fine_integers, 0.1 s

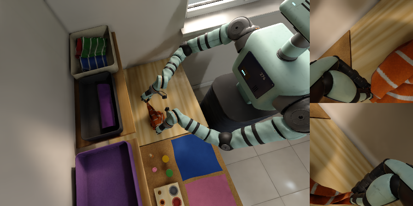R 595 -154 95, 14 1 -99, 99 6 14, 0, tips 11 30 105, 17 41 105, 4 40 106. L 553 53 32, 0 0 -100, -95 -32 0, 0, tips 12 -31 105, 17 -43 106, 3 -42 106. Base. Camera 575 251 955, -4 -40 -92, -97 24 -7
59529,-15429,9505,20864,22084,1588,0,1130,2950,10536,1686,4114,10513,406,4048,10629,55253,5270,3172,-25551,18276,-32,0,1243,-3139,10545,1741,-4275,10567,286,-4189,10585,0,0,0

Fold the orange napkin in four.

59507,-15445,9506,20860,22081,1579,22,1304,4247,10147,1649,3384,10245,415,3496,10341,55219,5238,3384,-25497,18366,-7,6,1377,-4585,10051,1670,-3455,10268,344,-3757,10378,-1,3,-2
